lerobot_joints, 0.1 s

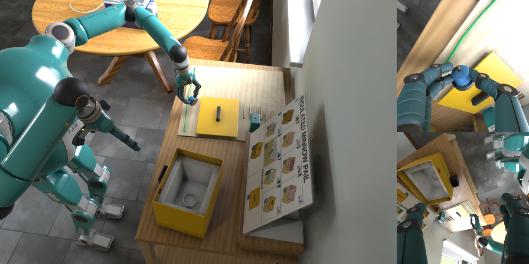R joints 95 75 -42 103 117 -102 -99, 404 -206 1223, 11 29 -95, -94 35 0, 126, tips 0 -75 146, 12 74 147, -12 74 147. L joints 72 73 -73 97 -98 65 83, 519 319 887, 22 -5 -97, 74 66 14, 25, tips 0 19 145, 12 -25 146, -12 -22 147. Torso joints 484. Base. Camera 733 -736 1942, -11 63 -77, 98 17 0
{"right_j1.pos": 95.2, "right_j2.pos": 75.3, "right_j3.pos": -42.5, "right_j4.pos": 103.3, "right_j5.pos": 117.0, "right_j6.pos": -102.4, "right_j7.pos": -99.4, "right_grip.pos": 100, "right_thumb_x.pos": 0.0, "right_thumb_y.pos": -74.9, "right_thumb_z.pos": 145.6, "right_index_x.pos": 11.5, "right_index_y.pos": 73.6, "right_index_z.pos": 146.7, "right_middle_x.pos": -11.5, "right_middle_y.pos": 73.6, "right_middle_z.pos": 146.7, "left_j1.pos": 72.4, "left_j2.pos": 72.7, "left_j3.pos": -72.8, "left_j4.pos": 97.0, "left_j5.pos": -98.2, "left_j6.pos": 65.2, "left_j7.pos": 83.1, "left_grip.pos": 20, "left_thumb_x.pos": 0.0, "left_thumb_y.pos": 18.7, "left_thumb_z.pos": 144.6, "left_index_x.pos": 11.5, "left_index_y.pos": -24.7, "left_index_z.pos": 146.2, "left_middle_x.pos": -11.5, "left_middle_y.pos": -22.4, "left_middle_z.pos": 147.5, "t1.pos": 483.7, "forward.pos": 0.0, "left.pos": 0.0, "turn_left.pos": 0.0}

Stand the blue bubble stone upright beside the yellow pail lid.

{"right_j1.pos": 95.1, "right_j2.pos": 75.3, "right_j3.pos": -42.5, "right_j4.pos": 103.4, "right_j5.pos": 117.0, "right_j6.pos": -102.4, "right_j7.pos": -99.4, "right_grip.pos": 100, "right_thumb_x.pos": 0.0, "right_thumb_y.pos": -74.9, "right_thumb_z.pos": 145.6, "right_index_x.pos": 11.5, "right_index_y.pos": 73.6, "right_index_z.pos": 146.8, "right_middle_x.pos": -11.5, "right_middle_y.pos": 73.6, "right_middle_z.pos": 146.8, "left_j1.pos": 75.9, "left_j2.pos": 69.6, "left_j3.pos": -75.0, "left_j4.pos": 93.8, "left_j5.pos": -99.5, "left_j6.pos": 72.4, "left_j7.pos": 77.9, "left_grip.pos": 8, "left_thumb_x.pos": 0.0, "left_thumb_y.pos": 9.2, "left_thumb_z.pos": 140.8, "left_index_x.pos": 11.5, "left_index_y.pos": -24.6, "left_index_z.pos": 146.3, "left_middle_x.pos": -11.5, "left_middle_y.pos": -7.2, "left_middle_z.pos": 142.4, "t1.pos": 483.7, "forward.pos": 0.1, "left.pos": 0.1, "turn_left.pos": 0.0}
